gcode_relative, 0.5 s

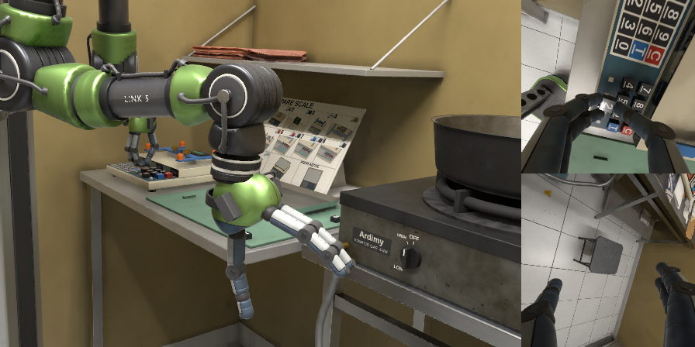R 334 -397 150, 48 -34 -81, 66 -47 59, 126, tips 0 -75 146, 12 74 147, -12 74 147. L 117 680 82, 1 -1 -100, 75 66 0, 11, tips 0 15 145, 12 -16 147, -12 -12 146. Base. Camera 185 -1006 423, 17 96 -21, 99 -16 5

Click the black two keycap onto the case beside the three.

T2 G91 G1 X-1.9 Y0.4 Z-7.9 A0.0 B0.0 C0.0 S0.3
